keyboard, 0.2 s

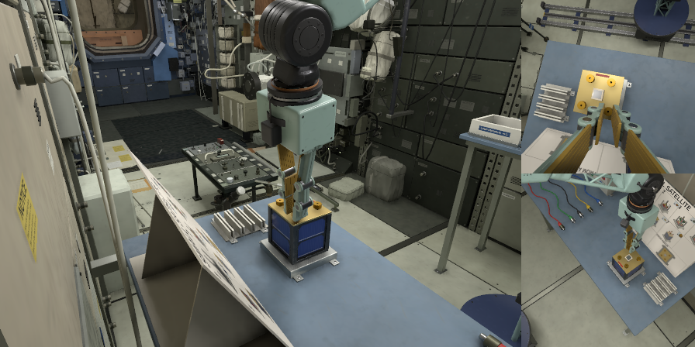R 68 351 609, 5 98 18, 55 12 -82, 16. Camera 1327, -1 42 91, 100 1 0

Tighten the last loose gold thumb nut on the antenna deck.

> w1 z10
